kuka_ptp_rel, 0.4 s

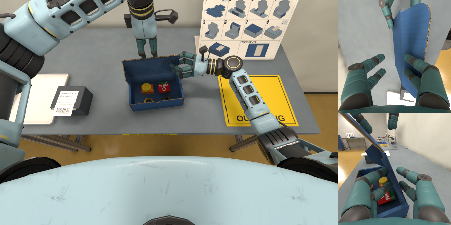R joints 22 20 -24 82 104 -60 10, 529 -20 966, 20 97 -14, 98 -20 0, 15, tips 18 -20 132, 19 11 130, -19 16 132, -19 -12 130. L joints 83 25 -72 93 75 -101 68, 511 68 1066, 16 0 -99, -99 -6 -16, 38, tips 19 26 131, 19 -29 131, -19 -29 131, -19 28 131. Torso joints 743. Base. Head 0 66. Camera 113 0 1419, 41 0 -91, 0 -100 0

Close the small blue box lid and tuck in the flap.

R: PTP_REL {A1 -0.17, A2 0.11, A3 0.06, A4 0.25, A5 0.03, A6 0.01, A7 0.02}
R: GRIP(1.7)
R: SET_thumb({thumb_x -0.7, thumb_y -2.9, thumb_z 0.9})
R: SET_index({index_x 0.0, index_y -0.9, index_z 0.0})
R: SET_middle({middle_x 0.0, middle_y 1.6, middle_z 0.3})
R: SET_ring({ring_x 0.0, ring_y 1.7, ring_z -0.2})
L: PTP_REL {A1 -2.14, A2 -1.15, A3 -0.84, A4 -3.56, A5 0.53, A6 0.91, A7 -1.83}
L: GRIP(45.6)
L: SET_thumb({thumb_x 0.0, thumb_y 3.5, thumb_z -0.5})
